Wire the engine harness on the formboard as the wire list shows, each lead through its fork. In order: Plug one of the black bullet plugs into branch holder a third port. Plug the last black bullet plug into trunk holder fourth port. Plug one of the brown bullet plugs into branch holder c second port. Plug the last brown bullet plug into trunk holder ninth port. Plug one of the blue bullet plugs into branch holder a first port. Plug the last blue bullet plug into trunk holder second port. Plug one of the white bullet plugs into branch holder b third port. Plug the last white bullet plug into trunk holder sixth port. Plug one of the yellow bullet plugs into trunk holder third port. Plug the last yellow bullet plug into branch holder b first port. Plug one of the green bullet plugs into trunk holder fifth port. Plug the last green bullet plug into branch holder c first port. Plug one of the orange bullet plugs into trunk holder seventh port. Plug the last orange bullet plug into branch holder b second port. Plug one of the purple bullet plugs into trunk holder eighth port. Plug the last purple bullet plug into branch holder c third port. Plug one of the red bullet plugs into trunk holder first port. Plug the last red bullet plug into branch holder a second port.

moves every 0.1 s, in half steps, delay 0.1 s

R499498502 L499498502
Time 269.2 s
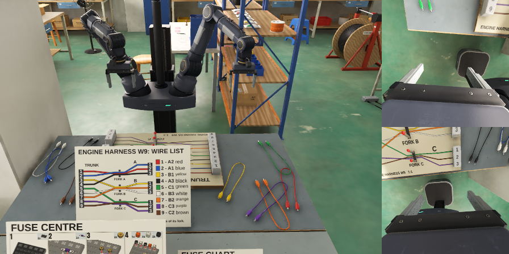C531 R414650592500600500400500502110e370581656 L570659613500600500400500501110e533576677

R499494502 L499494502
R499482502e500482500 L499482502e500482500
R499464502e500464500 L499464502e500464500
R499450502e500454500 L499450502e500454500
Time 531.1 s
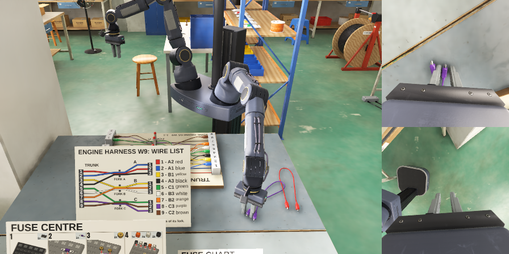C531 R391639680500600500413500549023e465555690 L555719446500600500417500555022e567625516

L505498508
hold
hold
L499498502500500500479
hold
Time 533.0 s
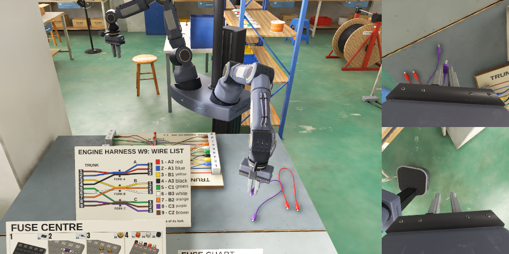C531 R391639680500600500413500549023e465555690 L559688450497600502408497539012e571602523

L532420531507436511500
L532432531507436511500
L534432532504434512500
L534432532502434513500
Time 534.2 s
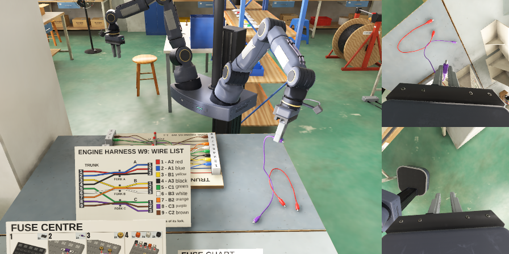C531 R391639680500600500413500549023e464555690 L580644467478596482451473417012e583567555

L539432528490434508500
L540430527489434507500
L540432527488434504500
L542432528488434504500
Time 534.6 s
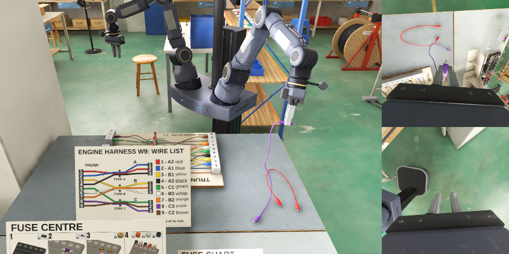C531 R391639680500600500413500549023e464555690 L587632472484593467490465407012e581560566

L542434530489432503500
L545436530489434503500
L538444525490444501500
L534450521491452499500
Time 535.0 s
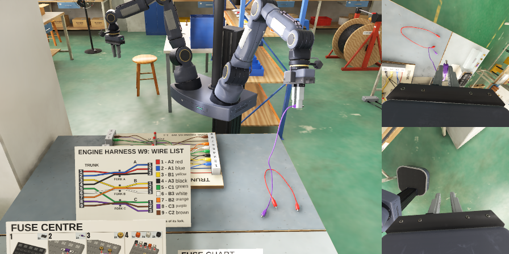C531 R391639680500600500413500549023e464555690 L596618477500590455535458416012e579555579

L523462516494464499500
L517468510497474498500
L514470508497482498500
L510470506498488499500
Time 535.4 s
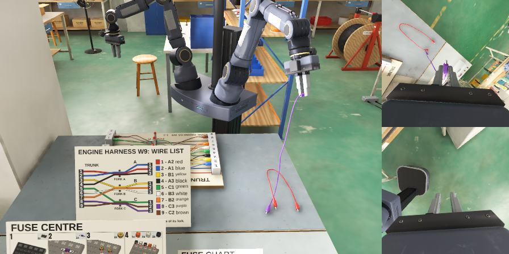C531 R391639680500600500413500549023e464555690 L601609481515587453557454432012e579554586

L505470503498494499500
L502468501499496502500
L500468500
L500470500
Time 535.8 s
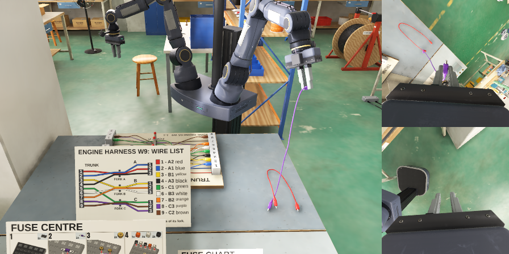C531 R391639680500600500413500549023e464555690 L602603481517587453560453435012e579554586

L502482501
hold
hold
hold
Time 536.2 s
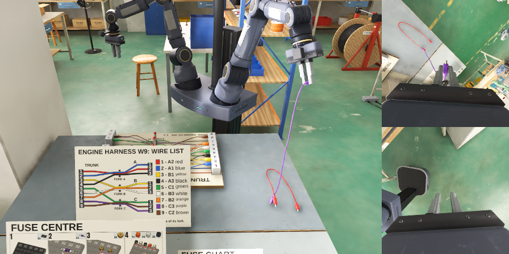C531 R391639680500600500413500549023e464555690 L602600481517587453560453435012e579554586

hold
hold
hold
hold
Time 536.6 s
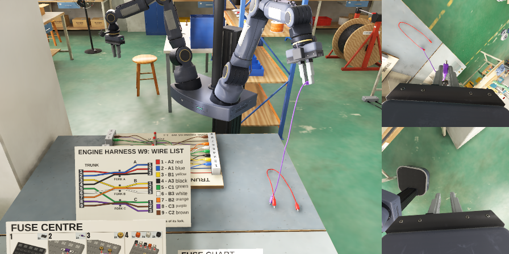C531 R391639680500600500413500549023e464555690 L602600481517587453560453435012e579554586

L501486503
L501472503
L502456501
L500442500
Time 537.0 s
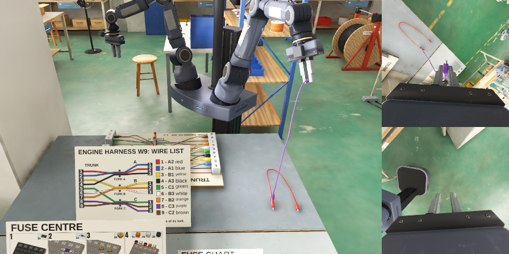C531 R391639680500600500413500549023e464555690 L602596482517587453560453435012e579554586

L500430500
L499424502
L492434509502498501500
L485452521506494501500
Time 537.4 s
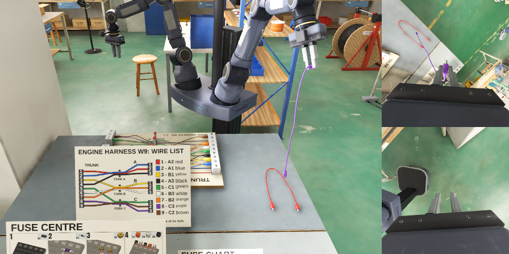C531 R391639680500600500413500549023e464555690 L602581482517587453560453435012e579554582

L474470536511492504500
L466484545515492507500
L463504550515490509500
L461518549515490509500
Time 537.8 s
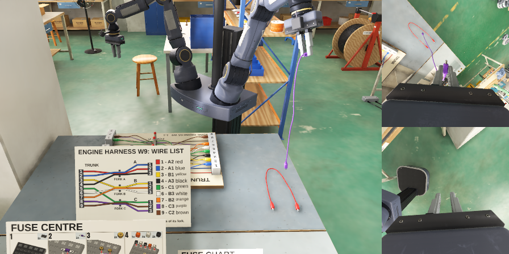C531 R391639680500600500413500549023e464555690 L596576489516591461565461435012e580554584

L461528549515490509500
L463528550515490509500
L461528549515490509500
L461526549515490509500
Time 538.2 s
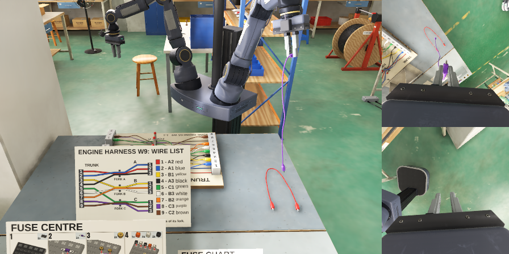C531 R391639680500600500413500549023e464555690 L588581498513595471572471437012e580554588

L458528550514490511500e494496525
L458526550514490511500
L459526548514490511500
L461524544514490511500
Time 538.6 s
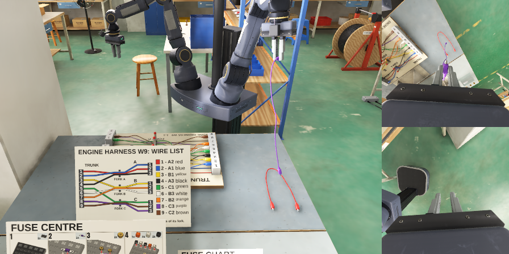C531 R391639680500600500413500549023e464556690 L578588509508598484579484440012e579553594

L470526538512492512500
L480528530509494508500
L496546526507496504500
L508568526506498501500
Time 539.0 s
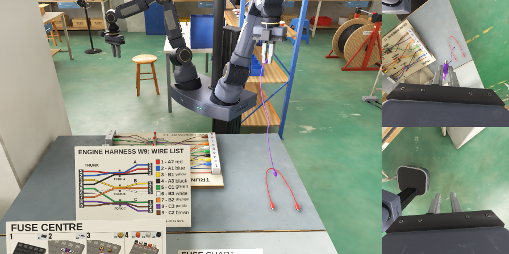C531 R391639680500600500413500549023e464556690 L572594516502600492583494444012e579553598

L517588529506500501500
L523604532506502501500
L513608533506504501500
L498608534506508501500
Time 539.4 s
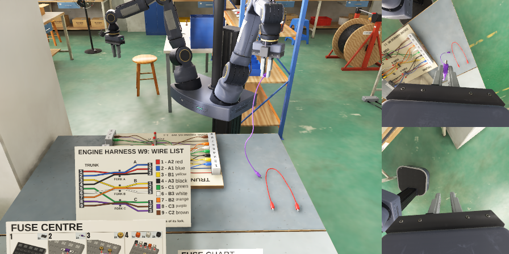C531 R391639680500600500413500549023e464556690 L576614523501600496582497444012e578552603

L477604538506516501500
L457596540504522500500
L438584540500528500500
L428574538500532500500
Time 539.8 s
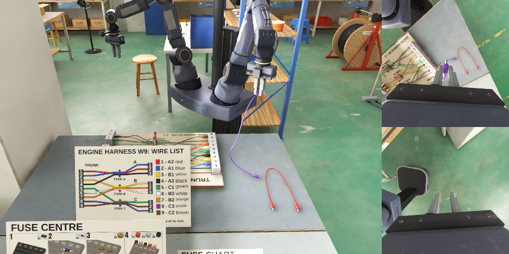C531 R391639680500600500413500549023e464556690 L569636530501600500575500433012e579553604

L422572540500534500500
L422574540501534503500
L419576542501534503500
L421572539499532502500
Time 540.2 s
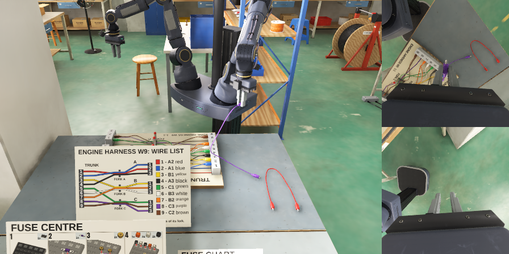C531 R391639680500600500413500549023e464556690 L552652539500600500556500417012e581553598

L418574539499534502500
L424568536499532502500
L441552528502524501500
L462532517502516501500
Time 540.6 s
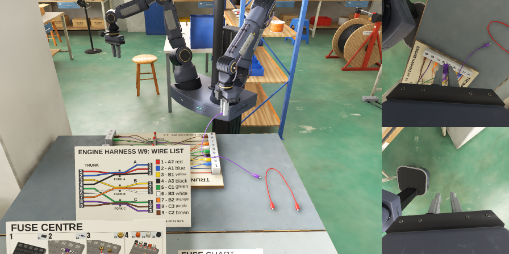C531 R391640680500600500413500549023e465556690 L536667547501600500535499406012e580555581

L475522511499510502500
L478522510499510502500
L478522510500510500500
L475522511500510500500e477508460
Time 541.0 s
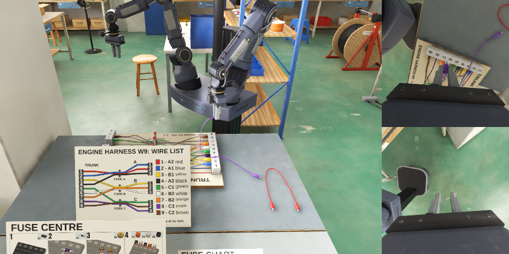C531 R391640680500600500413500549023e464556690 L530672549500600500527500404012e578557572

L474526512500510500500e462504470
L473528514500510500500e447500480
L472530516500512500500e439498484
L474530517499512502500e437498485
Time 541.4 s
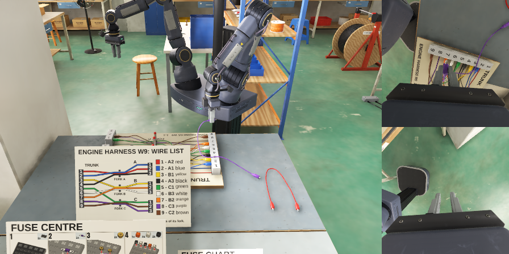C531 R391640680500600500413500549023e465556690 L524678551501600500520500402012e567557567

L474532517499512502500e434502486
L471536517500514500500e427506486
L467558520500516500500e393518480
L467586520500518500500e355534478
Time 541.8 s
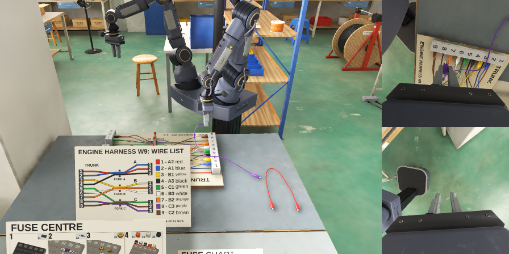C531 R391640680500600500413500549023e465555690 L518686555501600500510500401012e550559563

L480600518500514500500e340550483
L496594511501508503500e357562489
L506572506e397554492
L509548501499500502500e435542491
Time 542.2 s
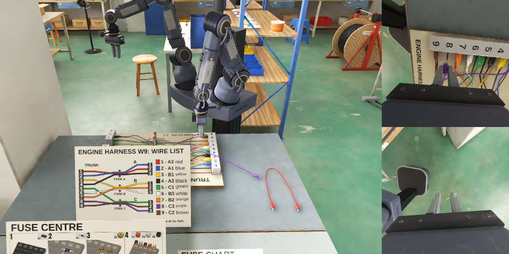C531 R390640680500600500413500549023e465555690 L514706558500600500502500400012e521570560

L504522500e473522495
Le492508498
L503500499
hold
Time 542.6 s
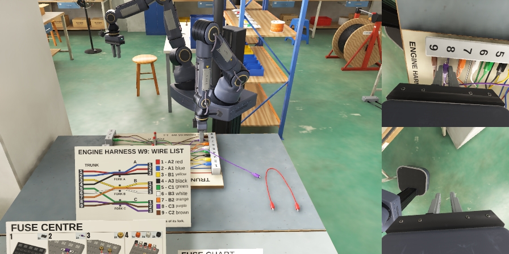C531 R391640680500600500413500549023e465555690 L514710558500600500502500400012e517573559

hold
hold
hold
hold
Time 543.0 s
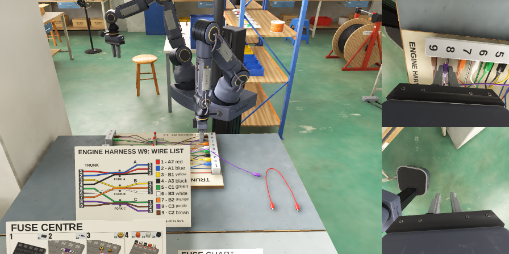C531 R391640680500600500413500549023e465555690 L514710558500600500502500400012e517573559

hold
hold
L511500497
L516498496500502500500
L521498496
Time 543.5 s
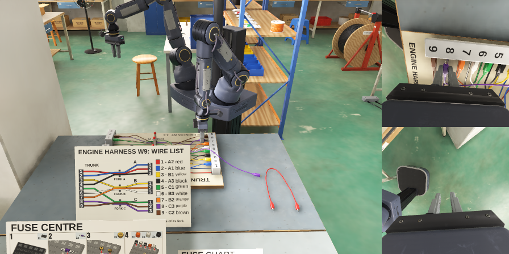C531 R391640680500600500413500549023e465555690 L516710557500600500502500400012e517573559

L519498500
L519498500
L522500502
L526500504
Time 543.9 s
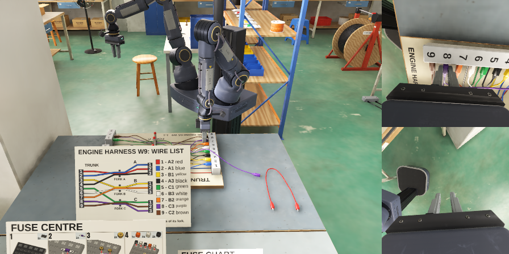C531 R390640680500600500413500549023e465555690 L518710557499600500501500400012e519573557

L528500503
L524500503
L521500503
L514500504
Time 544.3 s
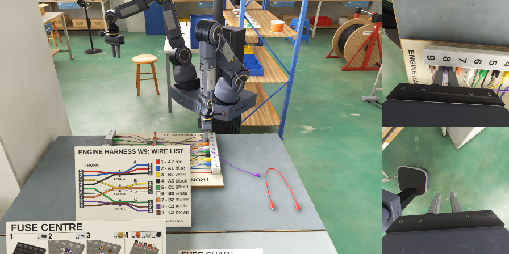C531 R390640681500600500413500550023e465555690 L519710557498600500501500400012e521573556

L510500503
L505500503
L504500505
hold
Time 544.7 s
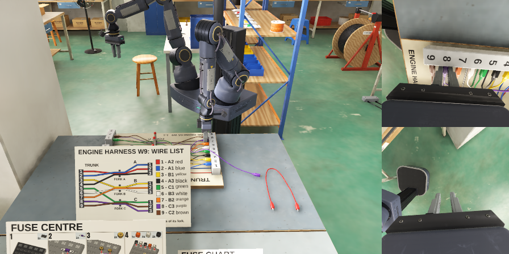C531 R391640680500600500413500549023e465555690 L519710557499600500501500400012e520573557

L504500505
hold
hold
L502500501500500500500
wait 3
L502500501500500500514
L502500501500500500512
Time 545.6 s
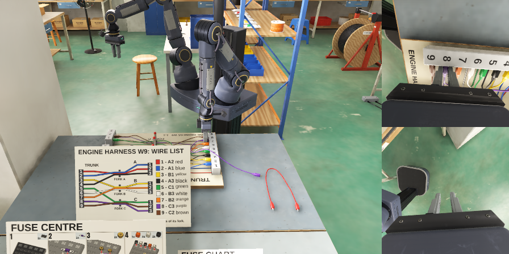C531 R391640680500600500413500549023e465555690 L519710557500600499501499400012e519573557

hold
hold
L503490499
L503468499
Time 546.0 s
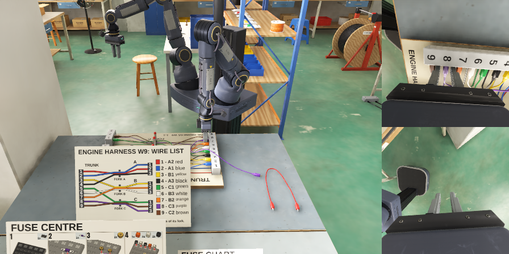C531 R391640680500600500413500549023e465555690 L519710557500600500501500400024e520572558

L505442499
L510416495
L525410482501504498500
L555426463501508498500
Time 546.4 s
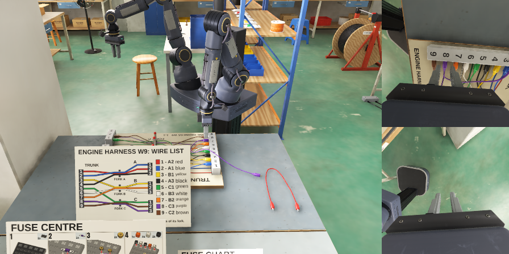C531 R391640680500600500413500549023e465555690 L520696556500600499500499400024e540560566

L584452446500510500500
L601476437500512500500
L604492432500514500500
L605500430501514498500
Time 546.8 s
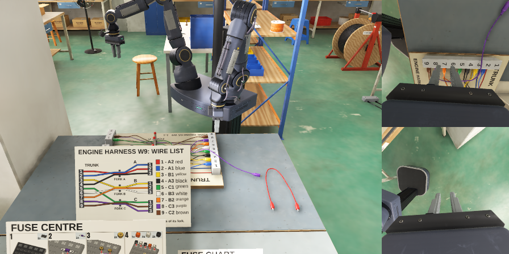C531 R391640680500600500413500549023e464555689 L535687547499600500494500400024e558557567

L606502433499512497500
L609504432498512499500
L610504431498514499500
L608502430498514499500
